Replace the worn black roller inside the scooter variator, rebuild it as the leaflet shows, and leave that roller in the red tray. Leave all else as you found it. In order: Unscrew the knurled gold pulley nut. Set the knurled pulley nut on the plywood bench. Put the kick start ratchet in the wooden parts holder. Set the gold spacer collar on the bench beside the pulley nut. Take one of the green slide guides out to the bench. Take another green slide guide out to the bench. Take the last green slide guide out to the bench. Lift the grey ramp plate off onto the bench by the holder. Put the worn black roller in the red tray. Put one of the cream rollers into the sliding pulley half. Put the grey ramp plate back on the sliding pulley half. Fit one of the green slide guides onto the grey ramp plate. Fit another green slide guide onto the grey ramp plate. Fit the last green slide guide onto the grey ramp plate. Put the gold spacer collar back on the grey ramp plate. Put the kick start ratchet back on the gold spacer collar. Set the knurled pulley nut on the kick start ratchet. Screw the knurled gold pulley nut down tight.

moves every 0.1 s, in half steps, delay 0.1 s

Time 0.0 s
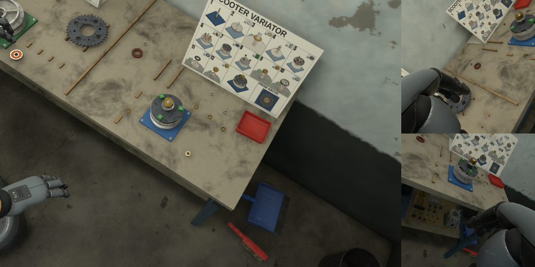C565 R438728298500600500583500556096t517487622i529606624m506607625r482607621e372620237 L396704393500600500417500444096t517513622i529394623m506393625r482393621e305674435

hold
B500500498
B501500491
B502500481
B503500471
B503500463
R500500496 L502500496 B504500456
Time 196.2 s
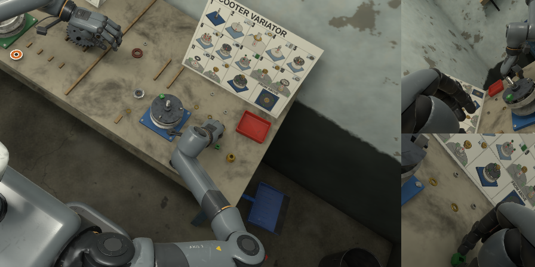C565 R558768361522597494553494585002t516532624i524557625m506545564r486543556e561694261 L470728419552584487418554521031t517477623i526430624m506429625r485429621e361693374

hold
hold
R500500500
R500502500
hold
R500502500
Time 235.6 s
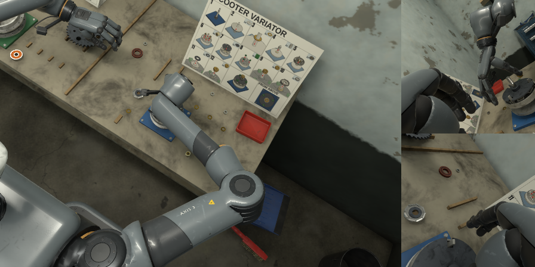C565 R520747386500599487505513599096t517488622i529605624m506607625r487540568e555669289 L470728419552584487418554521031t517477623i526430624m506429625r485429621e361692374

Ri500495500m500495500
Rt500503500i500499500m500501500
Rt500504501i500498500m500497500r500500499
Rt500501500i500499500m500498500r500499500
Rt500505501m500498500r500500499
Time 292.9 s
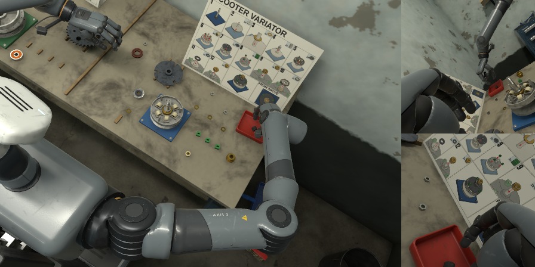C565 R601756375501600501491499600016t517523623i526569625m506544575r487540566e574675275 L470728419552584487418554521031t517477623i526430624m506429625r485429621e356685382

R450474474503504486500
R438482469505504484500
R434484467505506484500
R434486467505506484500
R436488469505506482500
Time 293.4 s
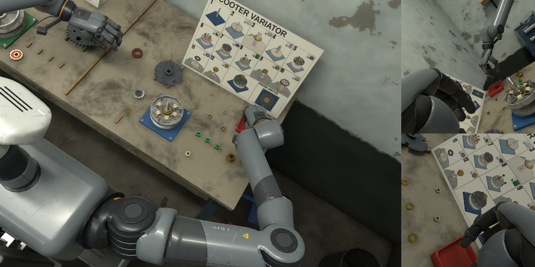C565 R586749367515599504495496600016t517523623i526569625m506544575r487540566e572667262 L470728419552584487418554521031t517477623i526430624m506429625r485429621e356686382

R436492471505506482500
R436498471506504480500
R436508471506504476500
R434514471506504474500
R434516473506504474500
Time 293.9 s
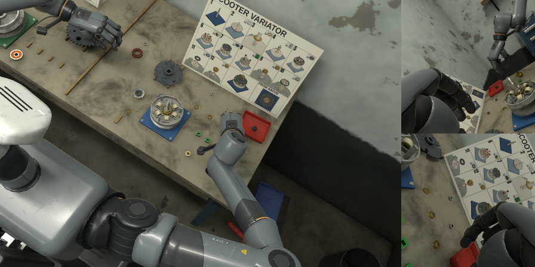C565 R570749359534594508499492600016t517523623i526569625m506544575r487540566e570668251 L470728419552584487418554521031t517477623i526430624m506429625r485429621e356686382

R434516473504504474500e506526506
R436518471504504474500
R436516473506504474500
R434518473504504474500
R434518473504504472500
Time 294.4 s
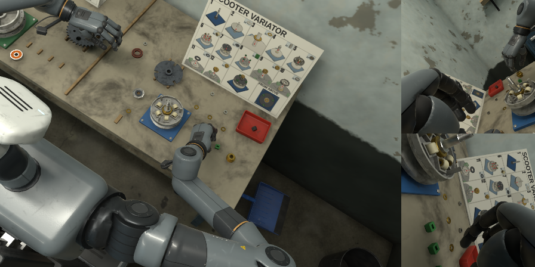C565 R552753352556582511500486599017t517523623i526569625m506544575r487540566e571677253 L470728419552584487418554521031t517477623i526430624m506429625r485429621e356685382

R438522475504504472500
R447526480504504474500
R465534487504502480500
R482540497501500484500e490548529
R496538500501500490500e492532523
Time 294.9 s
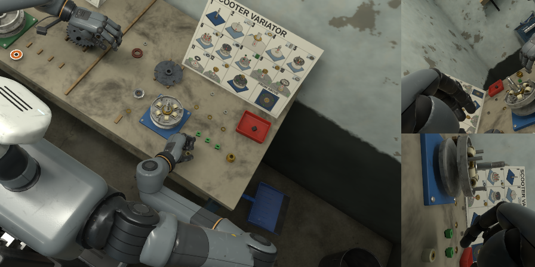C565 R539759346573568513500482598017t517523623i526569625m506544575r487540566e569698261 L470728419552584487418554521031t517477623i526430624m506429625r485429621e356685382

R500528502500500494500e495520514
R500516500
hold
R500500500500500500500
hold
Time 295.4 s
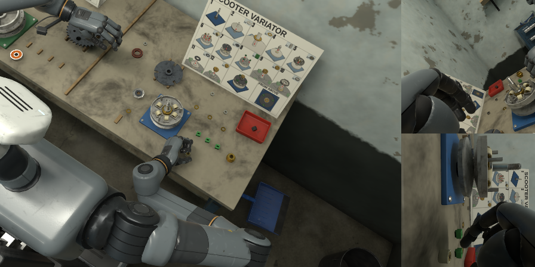C565 R539764347575564513499482598017t517523623i526569625m506544575r487540566e568703264 L470728419552584487418554521031t517477623i526430624m506429625r485429621e356685382

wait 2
R502502500
hold
R500504500
R500508500
R500510500
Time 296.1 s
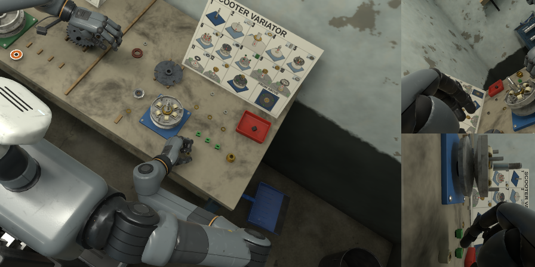C565 R539765347575564513499482598017t517523623i526569625m506544575r487540566e568703264 L470728419552584487418554521031t517477623i526430624m506429625r485429621e356685382

R500510500
R498512502
R498512502
R498510500
R500510500
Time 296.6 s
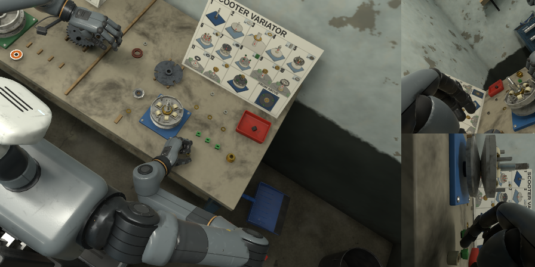C565 R539768347575564513499482598017t517523623i526569625m506544575r487540566e568705265 L470728419552584487418554521031t517477623i526430624m506429625r485429621e356685382

R500508500
R500506498
hold
hold
R500500500
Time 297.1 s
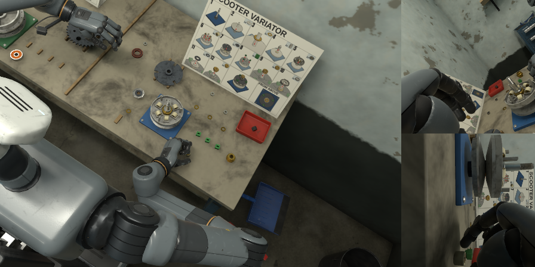C565 R539770347575564513499482598017t517523623i526569625m506544575r487540566e567706265 L470728419552584487418554521031t517477623i526430624m506429625r485429621e356685382

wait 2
Rt500504500i500496500
hold
Rt500504500i500496500
Rt500504500i500496500
Ri500496500
Rt500503500i500495500
Rt500503500i500495500
